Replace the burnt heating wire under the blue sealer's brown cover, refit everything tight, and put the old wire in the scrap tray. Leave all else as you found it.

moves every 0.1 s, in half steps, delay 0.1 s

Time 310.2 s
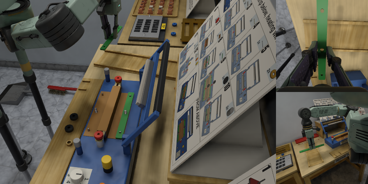C540 R467636499500600500596500471019e446583412

R500560500500502500500
R498552498
R498542498e501512494
R498526500500502500500
hold
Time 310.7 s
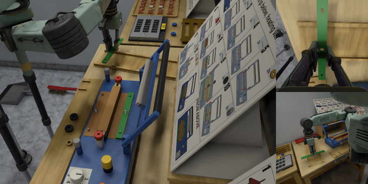C540 R467650499500600500595500469019e449589411

hold
hold
hold
R498512500
R497524497
R497528497
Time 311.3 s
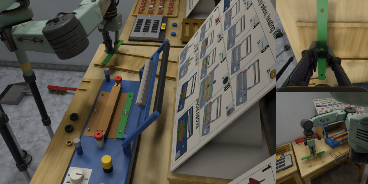C540 R467652499500600500595500469019e449589411

R497526497
R498516500
hold
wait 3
R502502500
R502504498
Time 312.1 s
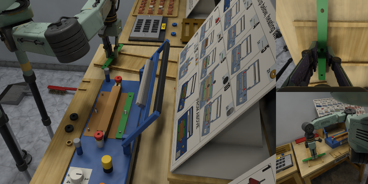C540 R466657499500600500595500469019e450592410

R500504498
R500504500
R500506502
R500506502
R500506500
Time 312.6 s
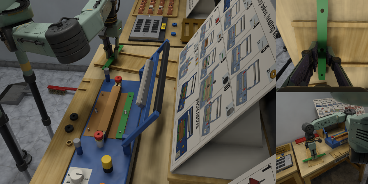C540 R467658499500600500595500469019e450593410

R500508500
R500508500
R500500500
hold
hold
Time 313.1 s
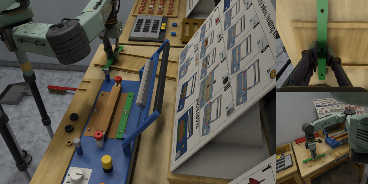C540 R467659499500600500595500469019e450593410

hold
hold
hold
R498500500500500500514
R498500500500500500513
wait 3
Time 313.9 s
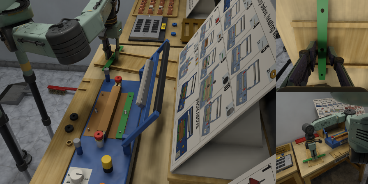C540 R466659499500600500595500469031e450593410

hold
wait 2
R500482500500498500500
R500464500
R500452500
R500448500500498500500
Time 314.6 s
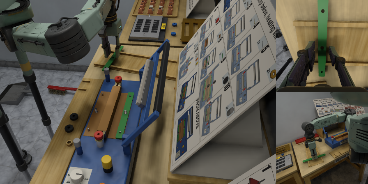C540 R466655499500600500595500470032e449592410

R500444502e493474505
R499438504500498500500
R502432502500498500500
R505432495500498502500e489474504
R510444472500496502500
